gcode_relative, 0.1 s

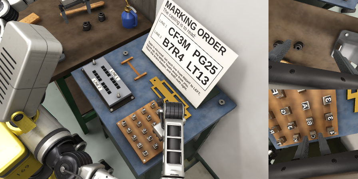R 368 -347 48, 0 0 -100, 97 -24 0, 25. L 518 323 164, 0 0 -100, -97 23 0, 110. Base. Camera 52 -487 912, 38 37 -85, 67 -74 -2

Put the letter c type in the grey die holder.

T1 G91 G1 X-0.7 Y-0.7 Z-5.9
